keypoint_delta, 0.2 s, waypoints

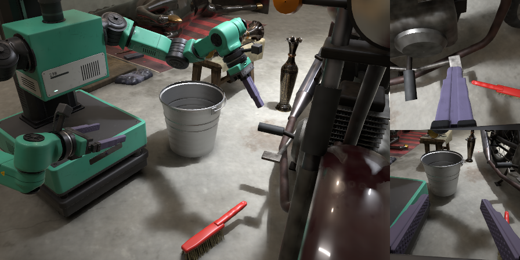R -228 501 773, 47 33 82, 85 7 -52, 80. L 197 498 938, 50 82 -29, -51 0 -86, 0. Camera 921, 0 54 84, 100 0 0

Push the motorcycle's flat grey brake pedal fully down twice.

R500535500500500500500500500 L500535500
